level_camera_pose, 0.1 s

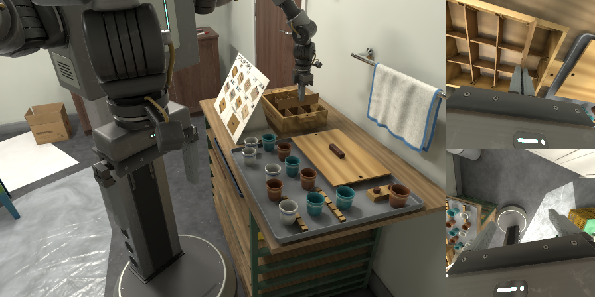R -108 287 347, 0 100 0, -70 0 -72, 110. L 308 592 1340, 0 100 0, 25 0 -97, 2. Base. Camera 718, -3 53 85, 100 7 0
R473572337500600500430500428110 L577648585500600500525500403002 B500500500

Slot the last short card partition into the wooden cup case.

L577649585500600500525500403000
